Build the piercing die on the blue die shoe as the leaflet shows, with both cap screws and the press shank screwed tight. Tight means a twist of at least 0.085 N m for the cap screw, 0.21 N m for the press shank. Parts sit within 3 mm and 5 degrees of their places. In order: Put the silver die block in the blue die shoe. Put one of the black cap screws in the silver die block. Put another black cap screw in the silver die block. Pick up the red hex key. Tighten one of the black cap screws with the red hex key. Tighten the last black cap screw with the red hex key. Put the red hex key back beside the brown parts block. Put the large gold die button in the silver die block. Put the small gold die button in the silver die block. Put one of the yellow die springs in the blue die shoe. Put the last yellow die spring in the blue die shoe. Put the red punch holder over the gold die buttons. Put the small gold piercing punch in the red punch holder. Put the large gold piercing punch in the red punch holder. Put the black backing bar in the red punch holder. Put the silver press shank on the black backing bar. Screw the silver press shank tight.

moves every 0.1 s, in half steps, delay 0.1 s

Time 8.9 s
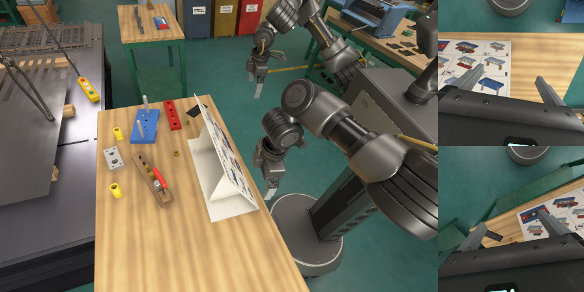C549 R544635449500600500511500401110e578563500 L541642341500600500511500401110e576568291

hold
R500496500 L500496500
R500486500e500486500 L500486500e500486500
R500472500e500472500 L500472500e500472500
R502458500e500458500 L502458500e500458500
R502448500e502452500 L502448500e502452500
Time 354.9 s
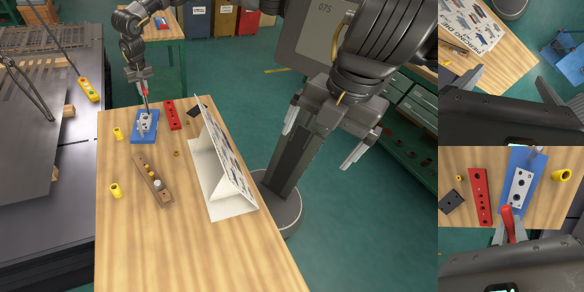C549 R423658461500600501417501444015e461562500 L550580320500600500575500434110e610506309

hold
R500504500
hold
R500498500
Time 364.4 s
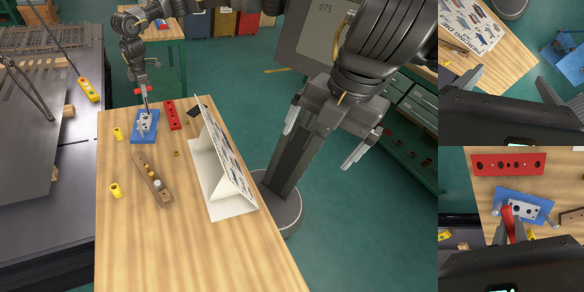C549 R423659461500600500549500413015e463574501 L550580320500600500575500434110e610506309

R500506498502554500500
R500506498502550500500
R500506500500534500500
hold
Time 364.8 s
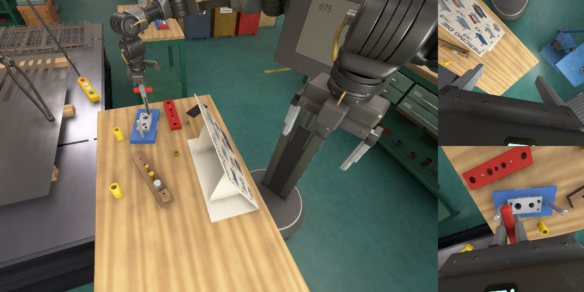C549 R423659461500600501517501402015e463575500 L550580320500600500575500434110e610506309

hold
hold
hold
R500502500
R498496500
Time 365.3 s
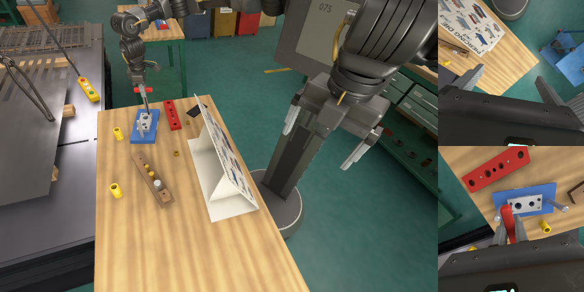C549 R423659461500600501514501401015e463575501 L550580320500600500575500434110e610506309

R498492500e498486502
R500490502498494500500
R500492502498458500500e497476505
R501494504498416500500
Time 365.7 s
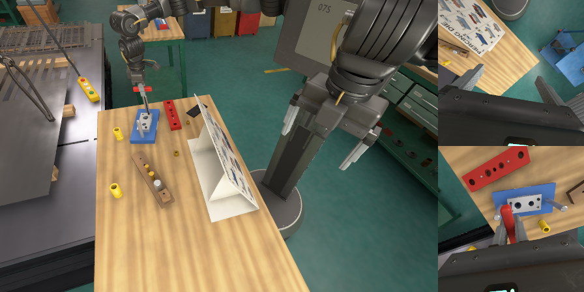C549 R423658461500600500517500402015e463573501 L550580320500600500575500434110e610506309

R500496502498390500500
R502500500500384500500
R500500498500386500500
R500500498500384500500
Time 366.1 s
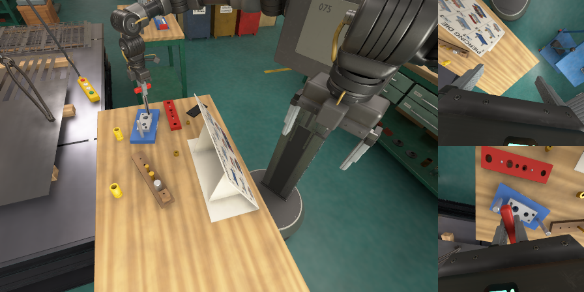C549 R423658461501600500577499436015e463570502 L550580320500600500575500434110e610506309

R500500498500384500500
R502500498500384500500
R502498498500384500500e500488500
R500498502498384500500
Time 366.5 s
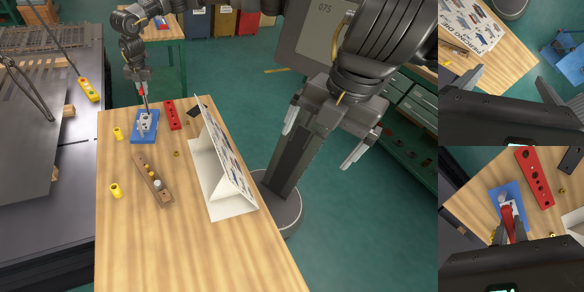C549 R423658461501600500600499508015e462570501 L550580320500600500575500434110e610506309

R501500504498382500500
R500500500500386500500
R502498498500386502500
R500498498500386500500
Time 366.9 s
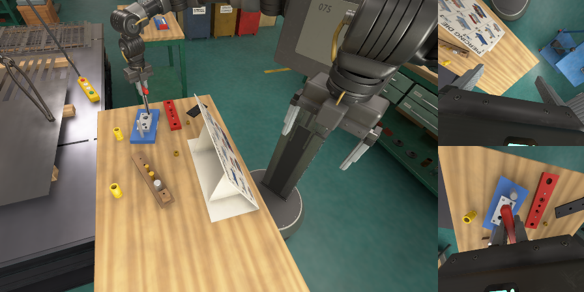C549 R423658461501600500566500575015e462568501 L550580321500600500575500434110e610506309

R500498502498384500500
R500498502498382500500
R500498500500382500500
R500500500500384500500e497488496
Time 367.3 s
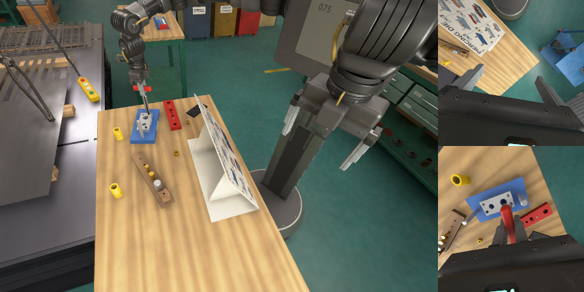C549 R423658461500600500494500600015e462567501 L550580320500600500575500434110e610506309

R500500498500386500500
R502498500498386500500
R502498502498384500500
R500498502498390500500
